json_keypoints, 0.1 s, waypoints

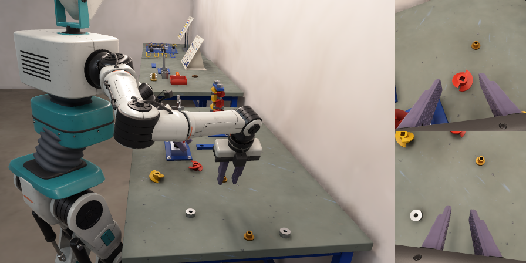R 238 -518 117, 27 33 -91, 76 -65 0, 35. L 376 -231 103, 31 -60 -74, -89 -45 0, 72. Base. Camera -541 -990 629, 74 57 -37, 62 -78 5
{"right": {"points": [205.1, -557.3, 225.6, 216.6, -500.1, 117.2, 258.9, -535.9, 116.9]}, "left": {"points": [339.0, -158.5, 191.8, 334.6, -251.8, 103.4, 416.9, -210.0, 103.3]}, "base": [0.0, 0.0, 0.000]}

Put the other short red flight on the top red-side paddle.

{"right": {"points": [172.3, -620.7, 203.7, 187.1, -564.8, 94.9, 227.2, -602.9, 94.9]}, "left": {"points": [354.5, -190.9, 154.3, 350.8, -287.1, 69.1, 433.5, -246.0, 69.1]}, "base": [-0.1, -0.1, 0.000]}
